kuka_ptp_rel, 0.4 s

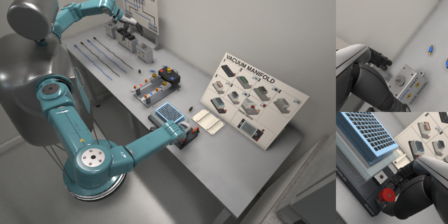R joints 98 85 -106 102 98 -36 -18, 485 -421 865, 1 1 -100, 88 47 2, 22, tips 14 30 124, 22 67 125, 3 65 125. L joints 88 62 -64 117 63 -83 52, 530 281 1013, 0 0 -100, -100 0 0, 96, tips 15 12 123, 21 -106 124, 4 -106 125. Torso joints 252. Base. Camera 217 -833 1636, 28 58 -77, 89 -45 -1

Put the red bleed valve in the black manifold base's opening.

R: PTP_REL {A1 -1.87, A2 0.46, A3 1.19, A4 11.63, A5 -40.87, A6 -8.38, A7 60.72}
R: GRIP(7.0)
R: SET_thumb({thumb_x 1.2, thumb_y 0.3, thumb_z -0.2})
R: SET_index({index_x 0.2, index_y -0.9, index_z 0.0})
L: PTP_REL {A1 -0.01, A2 0.07, A3 0.02, A4 0.05, A5 0.02, A6 0.03, A7 0.00}
